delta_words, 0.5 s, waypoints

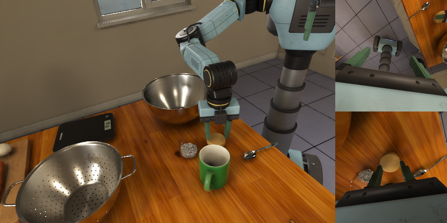R 110 465 497, 0 100 -1, 100 0 -1, 49. L 416 203 559, 0 100 0, -93 0 38, 110. Camera 511, -6 58 81, 99 11 0

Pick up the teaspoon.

R right 48 up 48 near 10 tipnear 3 cw 22 tipleft 2 close 21 L right 0
